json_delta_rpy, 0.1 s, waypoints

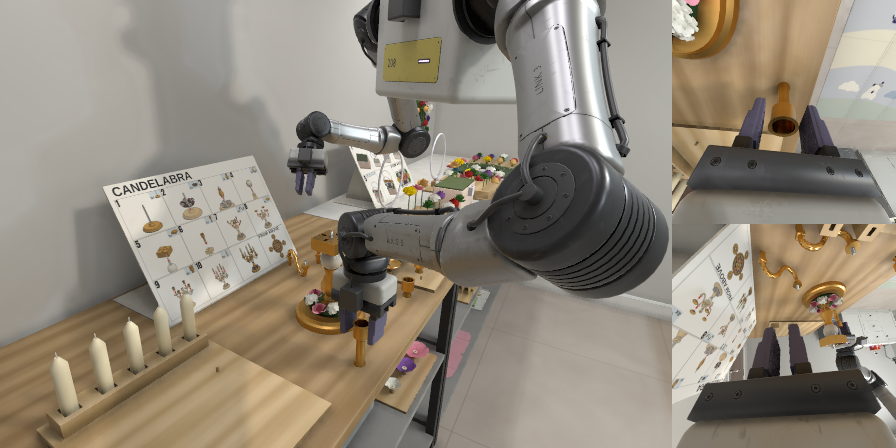R 222 -255 201, 28 49 -82, -86 50 0, 15. L 241 187 74, 0 0 -100, -57 82 0, 44. Base. Camera 484 715 473, -32 -88 -34, -94 33 2

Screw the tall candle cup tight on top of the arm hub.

{"right": {"position": {"x": 0.6, "y": 0.6, "z": 0.4}, "rotation": {"roll": 0.4, "pitch": 0.3, "yaw": -0.1}}, "left": {"position": {"x": 0.5, "y": 0.1, "z": -10.3}, "rotation": {"roll": -0.1, "pitch": 0.0, "yaw": 0.5}}}
